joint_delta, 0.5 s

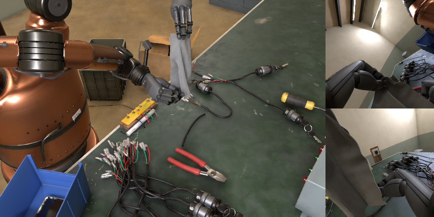R joints -19 83 34 97 33 -90 25, 506 218 124, 70 60 -38, 65 -76 0, 0, tips 10 36 105, 14 43 106, 3 39 105, -10 38 102. L joints 86 43 82 109 9 31 -85, 484 249 294, 36 -42 -83, -53 64 -55, 0, tips 11 -33 105, 15 -44 106, 4 -42 106, -10 -38 102. Torso joints 79. Camera 933 -371 755, -47 55 -69, 79 61 -5

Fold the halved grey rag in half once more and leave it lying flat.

R510475489529501522469500t505521492i502488495m501494497r500501500 L498515494484494526491500t503479491i502514494m500506497r500500500
